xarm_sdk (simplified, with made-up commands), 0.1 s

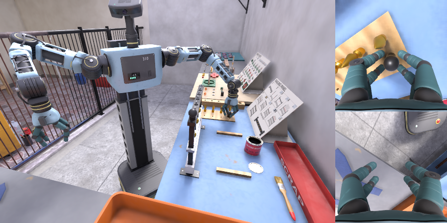R 272 -458 222, 0 0 -100, 18 98 0, 59, tips 19 -38 131, 19 37 131, -19 37 131, -19 -37 131. L 321 570 34, 0 0 -100, 97 23 0, 26, tips 18 21 131, 19 -21 131, -19 -21 131, -19 21 131. Base. Camera 970 -341 618, -76 45 -47, 53 85 -3
right.set_servo_cartesian([271.7, -457.9, 222.3, 179.8, -0.1, 169.6])
right.set_gripper_position(449)
right.move_thumb(18.6, -37.8, 131.4)
right.move_index(18.6, 37.4, 131.3)
right.move_middle(-18.6, 37.4, 131.3)
right.move_ring(-18.6, -37.5, 131.3)
left.set_servo_cartesian([321.2, 570.2, 33.8, 180.0, 0.2, 103.2])
left.set_gripper_position(199)
left.move_thumb(18.4, 21.3, 131.3)
left.move_index(18.6, -21.0, 130.8)
left.move_middle(-18.6, -21.4, 131.0)
left.move_ring(-18.6, 21.2, 130.9)
base.move(0.0, 0.0, 0.0)

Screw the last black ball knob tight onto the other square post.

right.set_servo_cartesian([271.6, -457.9, 222.2, 179.8, -0.1, 169.6])
right.set_gripper_position(451)
right.move_thumb(18.6, -38.0, 131.4)
right.move_index(18.6, 37.8, 131.3)
right.move_middle(-18.6, 37.8, 131.3)
right.move_ring(-18.6, -37.8, 131.3)
left.set_servo_cartesian([321.0, 570.5, 27.4, 179.8, 0.0, 103.1])
left.move_thumb(18.4, 21.4, 131.3)
left.move_index(18.6, -21.0, 130.9)
left.move_middle(-18.6, -22.3, 131.1)
left.move_ring(-18.6, 22.0, 131.0)
